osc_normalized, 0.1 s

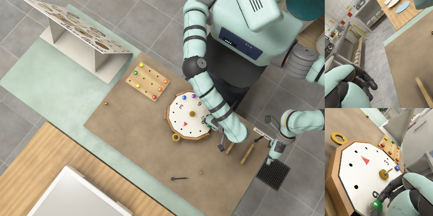R 436 86 52, 0 0 -100, -19 -98 0, 6, tips 14 26 90, 15 51 92, 6 38 53. L 420 332 142, 0 0 -100, -94 -33 0, 24, tips 14 -14 90, 13 -65 92, 5 -36 62. Base. Camera 753 43 1289, -21 -13 -97, -57 82 1

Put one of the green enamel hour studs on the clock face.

[-0.002, -0.004, -0.001, 0.000, 0.000, 0.000, 1.00, 0.000, 0.000, 0.000, 0.000, 0.000, 0.000, 0.000, 0.000, 0.000, 0.000, 0.000, 0.000, 0.000, 0.000, 0.000, 0.38, 0.000, 0.000, 0.000, 0.000, 0.000, 0.000, 0.000, 0.000, 0.000, 0.000, 0.000, 0.000]
